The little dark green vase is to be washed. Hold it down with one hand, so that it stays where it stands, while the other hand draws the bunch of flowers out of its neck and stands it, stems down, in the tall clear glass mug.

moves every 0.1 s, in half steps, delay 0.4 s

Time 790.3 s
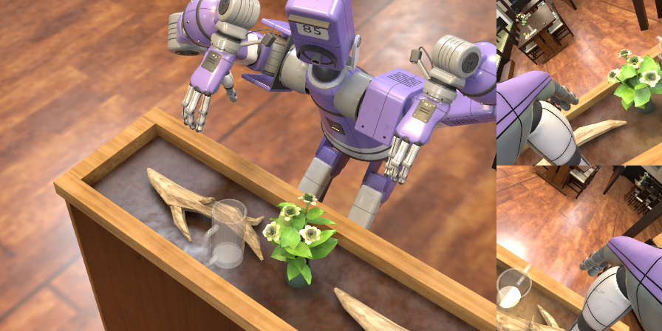C546 R474761545500600500436500424096t515488623i521606624m504606625r487607622e456759612 L571762509500600500565500576096t515512623i521394624m504394625r487393622e638763552

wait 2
Ri501500500r500489501
Ri502500500m501500500r500458494
Rm502500500r502437467
Rm502500500r503449447
Ri501500500r502477457
Rr501496479
Rr500499493
Ri500498501r500500495 Lr500501500
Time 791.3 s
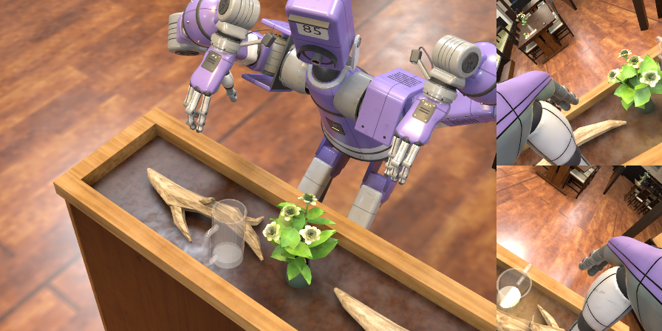C546 R474761545500600500436500424096t515488623i523605624m505606625r488563614e456759612 L571762509500600500565500576096t515512623i521394624m504394625r487393622e638763552

R508504497499498501500t500506501i500491501m500494500 L496510499501498504500t500496501i500505501m500505500r500505500
R520510491494496503500t500511501i500486501m500488500e499494510 L490526493504494510500
R535518484489492506500t500511501i500488500m500488500e497496511 L484546487509488520500t500496501i500505501m500505500r500505500
R545522480484488507500t500512500i500490499m500488500 L477562483510484527500t500494500i500505500m500505500r500505500
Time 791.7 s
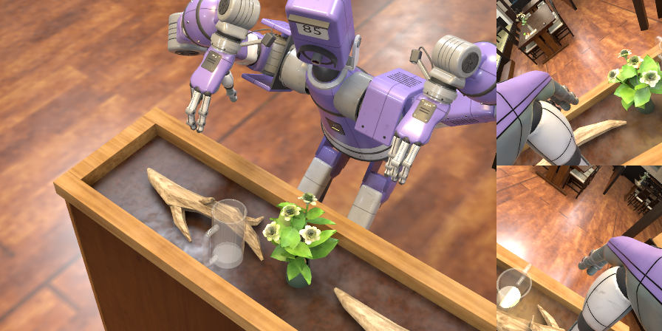C546 R474761545500600500436500424096t515488623i524605624m506606625r490540570e456759612 L571762509500600500565500576096t515512623i521394624m504394625r487393622e638763552

R555528476483484509500t500512500i500496500m500489500 L473572482513482530500t500496500i500503500m500501500r500505500
R561532473482484507500t500506500i500495500m500495500 L469576480514482531500t500491502i500504501m500502500
R564534473480484509500t500505500m500495500 L469578480513482532500t500499500i500501500m500503500
R564534473480484509500t500507500i500495500r500500499 L469576483511482531500t500492501i500504501m500503500e456666411
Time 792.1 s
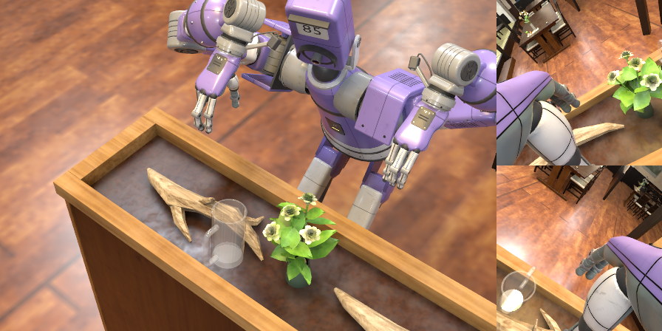C546 R478763543498600496438496422081t515498624i524592626m506596625r490540567e456758613 L569767508493600503561502579094t515508624i521400625m504399625r488398622e639768549

R564534473480484509500t500502500i500499500 L466574483511482531500t500486500i500508500m500504500e429676415
R562534472480484509500t500506500i500497500m500497500 L467578482514480531500t500503499i500498499m500501500e426662446
R564534473480484509500t500498500i500501500m501500500 L469580483514480531500t500507499i500496499e450640487
R565534474480484509500 L472580483514480531500m500499500e460626511
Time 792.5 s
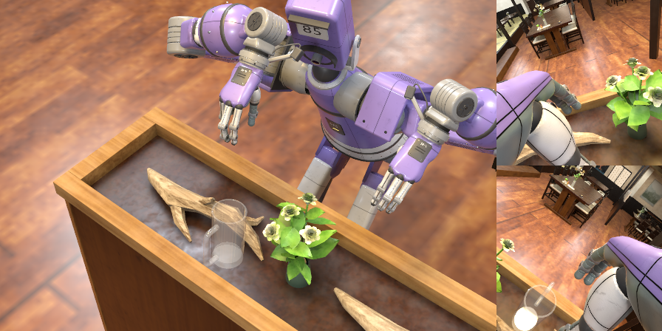C546 R490769538493598483447482417064t515507624i523585625m506587625r490540567e455761611 L562782505470595509550507587083t515501625i521404626m504402625r488403622e641790539

R565534474480482509500m500501500 L472580483514482531500
R562534472480482509500 L470578482514482531500
R558534473480484509500 L465578485513482530500
R558534476480484509500 L458580492513482530500
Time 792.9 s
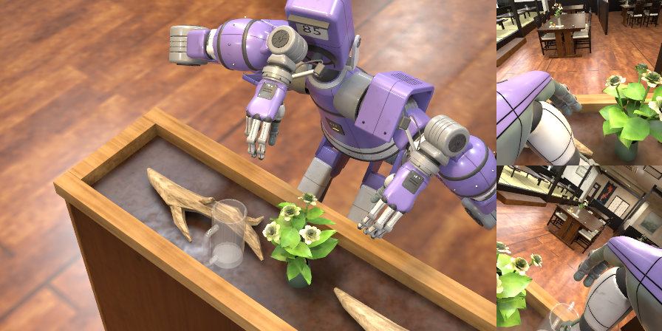C546 R502776531489594468459467415055t515513624i523583625m506583625r490540566e457763606 L554797501448585512536509593079t515499625i521405625m504405625r488403622e627823527

R549532479482484507500 L446578497510482527500
R544532479483486506500 L434578502510484524500
R531528480486490506500 L435566503509488520500
R521524484489492506500 L448550504507492516500
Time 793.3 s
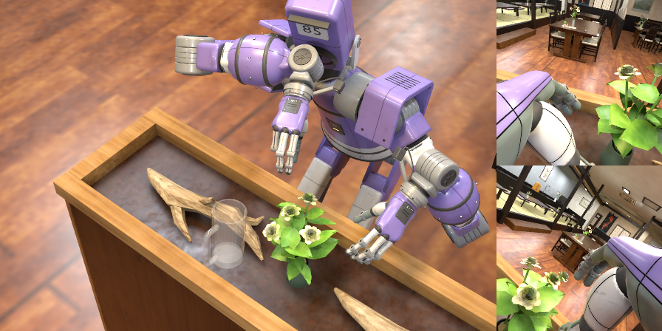C546 R515783525488588454471453417059t515510624i523584625m506584625r490540566e461766600 L547813498429569512521506598084t515502624i521404625m504404625r488403622e619847534

R511516491 L467530504504494510500
R506508497 L486514503
hold
hold
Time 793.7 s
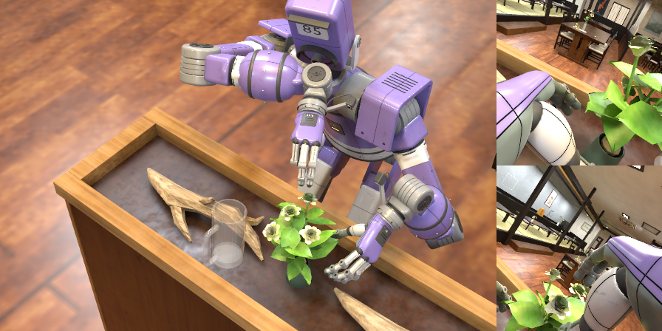C546 R524789520488582443481442421059t515510624i523584625m506584625r490540566e464769595 L535827497417555508510501599084t515502624i521404625m504404625r488403622e611864546

hold
Le518492499
Le551472494
R500500500 Le576452491
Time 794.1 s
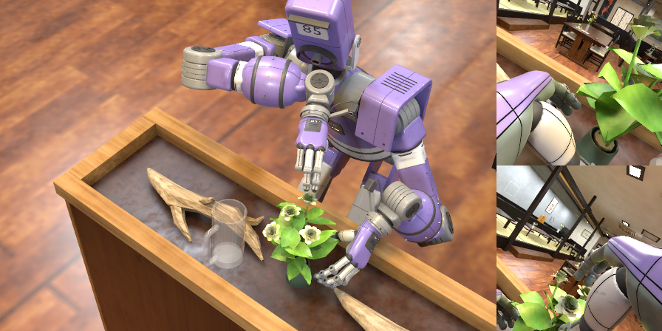C546 R526791519488580441484440422059t515510624i523584625m506584625r490540566e464770594 L531831498414551507507500600084t515502624i521404625m504404625r488403622e608867550

Le583442490
Le581434490
Le572430490
Le565426491
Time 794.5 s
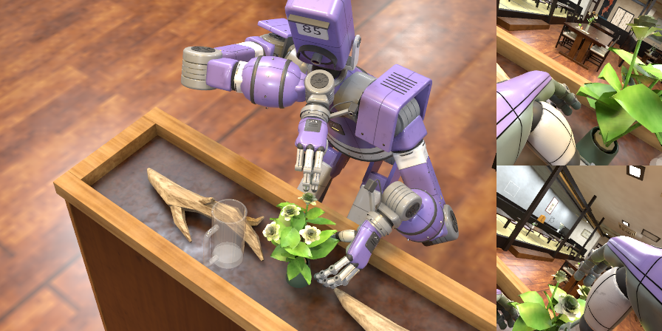C546 R526791519488580441484440422059t515510624i523584625m506584625r490540566e464770594 L531831498414551506507500600084t515502624i521404625m504404625r488403622e612865549

Le559424491
Le544436493
L500502500
hold
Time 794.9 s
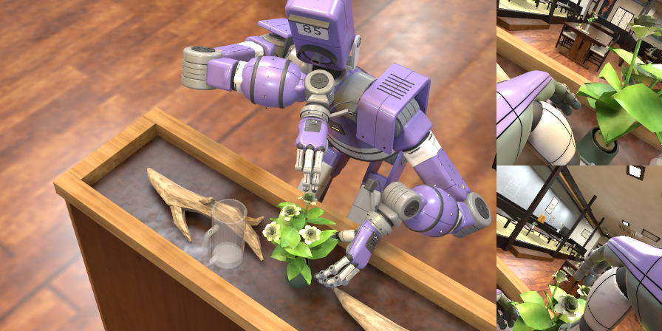C546 R526791519488580441484440422059t515510624i523584625m506584625r490540566e464770594 L531831498415552507507500600084t515502624i521404625m504404625r488403622e628852547

hold
hold
R497516489499498501500t500505500i500495500m500495500 L486510500t500495500i500505500m500505500r500505500
R496532479t500508500i500496500m500496500 L473520501
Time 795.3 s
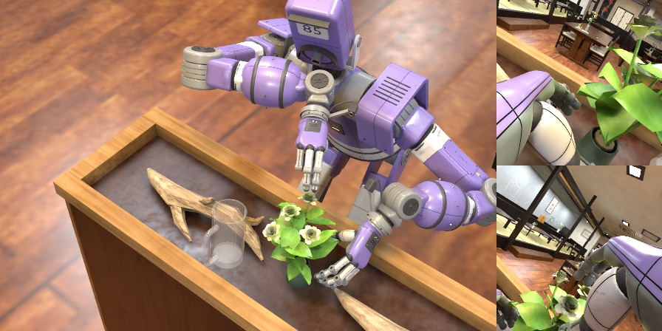C546 R526791519488580441484440422059t515510624i523584625m506584625r490540566e464770594 L531831498415552507508500600084t515502624i521404625m504404625r488403622e637840545

R493538473t500502500i500498500m500498500 L465526502i500505500m500505500r500505500
R496534476t500503500i500498500m500498500 L467524502t500496500i500504500m500504500r500504500
R496530479500498500500t500499500m500499500 L472520503499500501500t500493500i500504500m500502500e483506486
R496528482 L475518503t500499500i500502500m500502500e484506487
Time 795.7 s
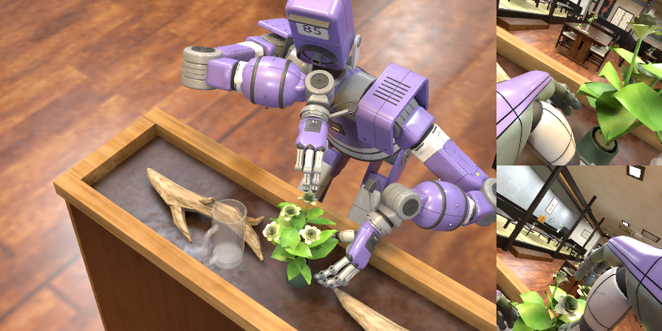C546 R526792519488580441484439422058t515510624i523583625m506583625r490540566e464771594 L530832498414551506507500600082t515501625i521405625m504405625r488404622e636840545

R496526482 L475516503t500495500i500504500m500502500
R497522483 L477512500t500501500i501500500m500501500
R499514490 L486508500i500499500
hold
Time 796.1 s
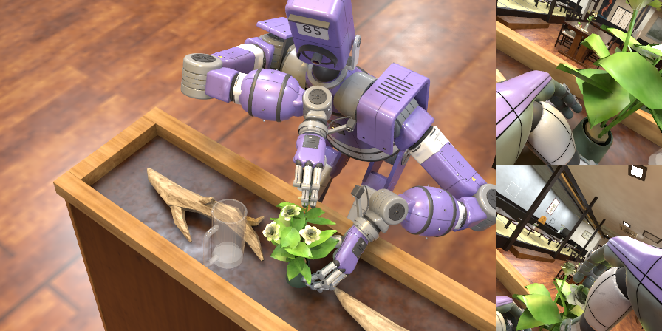C546 R525799514489580440485439422050t515515624i523580625m506580625r490540566e464775592 L523836498414551506507500600069t515495625i521411625m504411625r488410622e633841542

R500500500
hold
Rt500503500i500497500m500497500 Lt500498500i500503500m500503500r500503500
Rt500505500i500495500m500495500 Lt500493500i500509500m500508500r500508500
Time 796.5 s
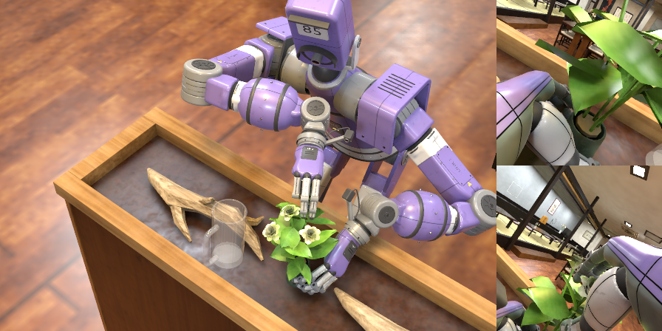C546 R524803510489580440486439422050t515514624i523579625m506580625r490540566e464778590 L519839498414551506508500600066t515493625i521412625m504412625r488411622e630843540

Ri500495500m500495500 Lt500489500i500512500m500512500r500512500
Rt500504500i500495500m500495500 Lt500489500i500512500m500512500r500512500
Rt500504500i500495500m500495500 Lt500490500i500511500m500511500r500512500
Rt500504500i500495500m500495500 Lt500502500i500505500m500499500r500499500
Rt500504500i500495500m500495500 Lt500498499i500500499m500501499r500501500
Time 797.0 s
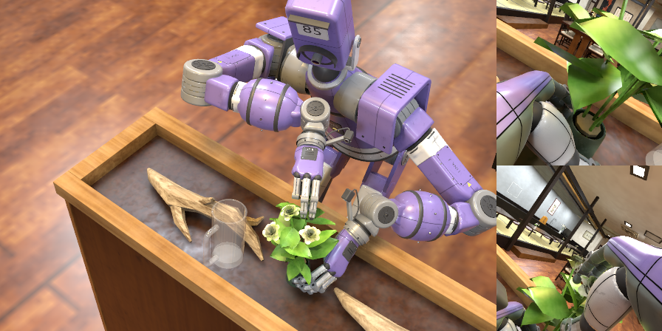C546 R524803510489580440486439422045t515516624i523577625m506577625r490540566e464778590 L519839499414551506507500600062t515492625i521415625m504415625r488414622e630843540

Rt500504500i500495500m500495500 Lt500490498i500502499m500501499r500501500
Rt500504500i500495500m500495500 Lt500484498i500505499m500505499
Rt500505500i500495500m500495500 Li500506499r500503499
Rt500505500i500495500m500495500 Lt500485498i500508499m500506499
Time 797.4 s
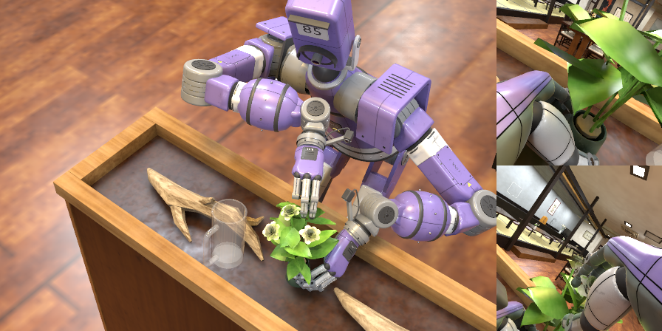C546 R524803510489580440486439422034t515521624i523570625m506571625r490540566e464778590 L519839498414551506507500600046t516487625i521426626m504424626r487424622e630843540

Rt500505500i500495500m500495500
Rt500505500i500499500m500495500
Rt500505500m500494500
Rt500501500i500498500m500499500 Lr500502500
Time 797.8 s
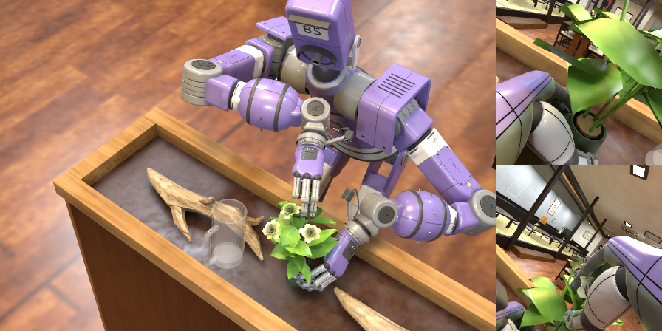C546 R524803510489580440486439422023t515526625i523564626m506565626r490540566e464778590 L519839499414551506508500600045t515485624i521426625m504423625r487424622e630843540

Rt500506498i500495499m500498498
Rt500510497i499492498m500496497r500500497
hold
Rt500511497m500495499r500500497
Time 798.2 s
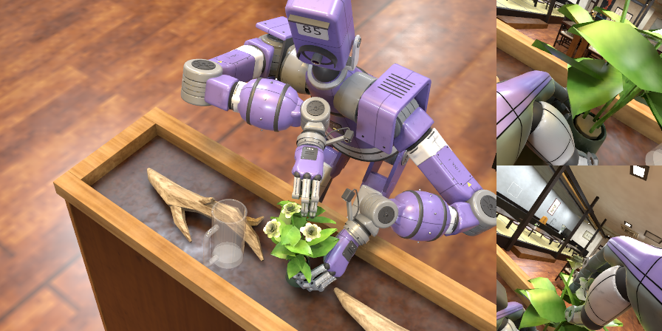C546 R524803510489580440486439422015t516531625i524562626m506560626r490540566e464778590 L519839499414551506508500600045t515485624i521426625m504424625r487424621e630843540

Rt501511497r500500497
Rm499496499
Rr500500497
hold
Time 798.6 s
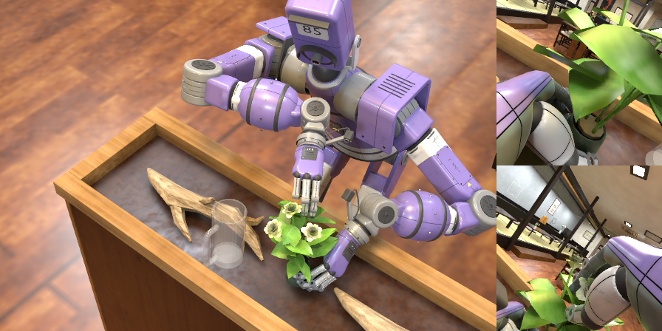C546 R524803510489580440486439422012t515531624i523559625m507558625r490540563e464778590 L519839499414551506508500600045t515485624i521426625m504424625r487424622e630843540

R500496500r500501497
R500478500 L500502500
R500454500
R500434500r500501499
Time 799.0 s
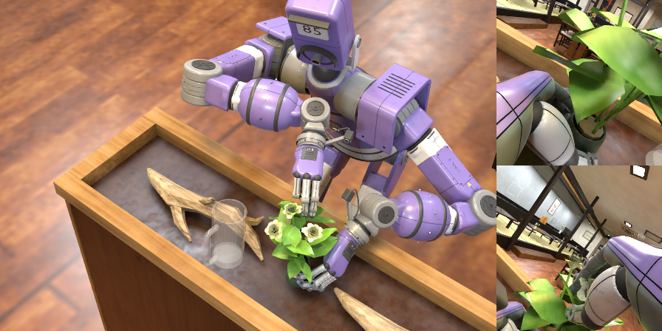C546 R524803510489580440486439422012t515532624i523559625m506558625r490540560e464778590 L519839499414551506508500600045t515485624i521426625m504424625r487424622e630843540

R497422503
R484414507500498500500t501513496i500494498m500495497r500501499 L500502500
R469404514499494499500t501514496i499494498r500501499
R445412524499488499500t501515495m500494497
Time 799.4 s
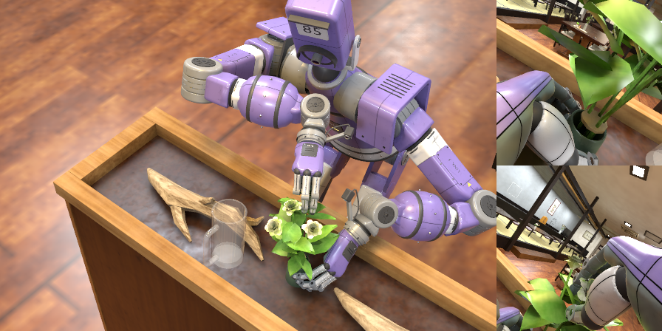C546 R524799510489580440485439422012t515532624i523559625m506558625r490541557e464776591 L519839499414551506507500600045t516485624i521426625m504424625r487424622e630843540

R428422533499482501500
R418428537499480501500i499493498
R417432538500480500500
R414444538500482500500
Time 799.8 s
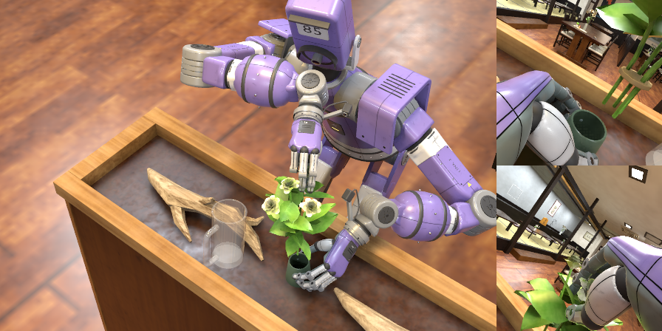C546 R521782512490580440487440421011t515532624i524558625m506558625r490542556e463769596 L519839499414551506508500600045t516485624i521426625m504424625r487424622e630843540

R407456540500482500500
R407476540500482500500
R412494540500482500500
R432514531
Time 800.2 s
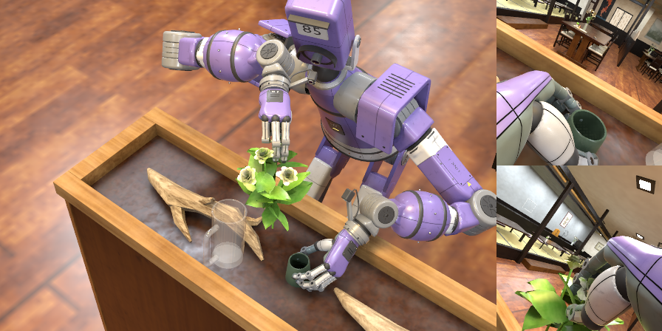C546 R506767519498579439497439421010t515532624i523559625m507558625r490543556e450768611 L519839499414551506508500600045t516485624i521426625m504424625r487424622e630843540

R455526520
R480522509
R496508501501500501500
R500500500
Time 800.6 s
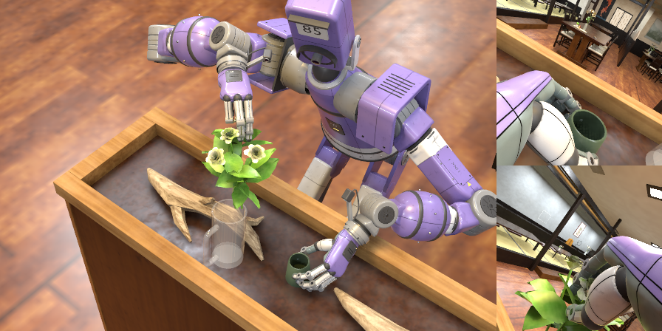C546 R488761527505579439507439421010t515532624i523558625m507558625r490543556e440775625 L519839499414551506508500600045t516485624i521426625m504424625r487424622e630843540

hold
R499502499
R494522500499496496500
R490544501496492490500
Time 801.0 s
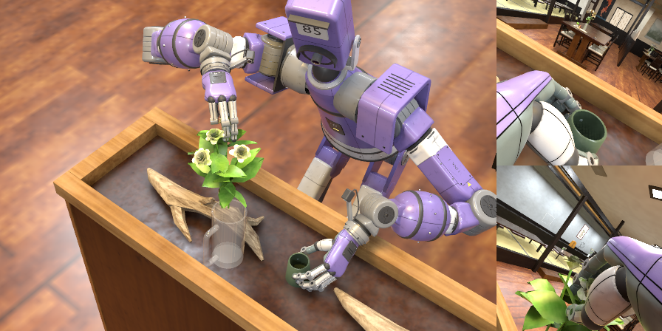C546 R482765530506579439509439421010t515532624i523558625m507558625r490543556e436779629 L519839499414551506508500600045t516485624i521426625m504424625r487424622e630843540

R484558504494490489500
R484558507494490489500
R487554510491492492500t502514496m499495499
R490544510487494493500
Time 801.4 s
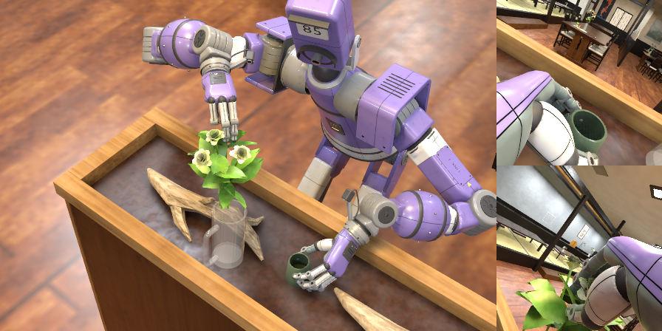C546 R482766530507579440509439421010t515533624i523558625m507558625r490543556e436781630 L519839499414551506508500600045t516485624i521426625m504424625r487424622e630843540

R490540513486494494500
R490538513486494494500
R490538516486494494500
R492538514486494494500
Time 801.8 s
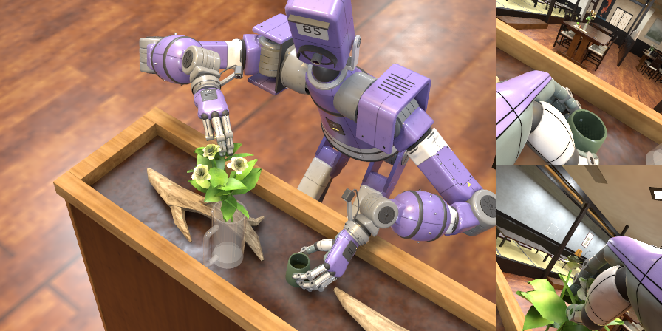C546 R479777531517575437509435425010t515533624i523558625m506558625r490543556e432792636 L519839499414551506508500600045t516485624i521426625m504424625r487424622e630843540

R490538513486494494500
R492534511487496496500
R496520507493498496500
hold
